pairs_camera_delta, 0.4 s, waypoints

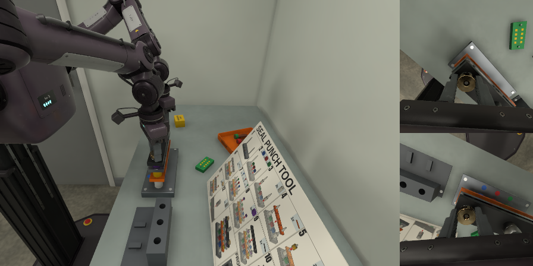R -137 65 619, -3 85 53, -49 -48 73, 31. L -144 -33 774, -3 85 53, 69 40 -60, 31. Base. Camera 1401, 3 -85 -53

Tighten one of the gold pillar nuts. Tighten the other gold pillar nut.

R: position x=+0 y=+1 z=+0 rotation rx=-1.8 ry=+43.7 rz=+27.4 grip=-31 | L: position x=+1 y=+0 z=+1 rotation rx=-1.6 ry=+43.8 rz=+27.4 grip=-31 | base forward=+0 left=+0 turn_left=+0.0
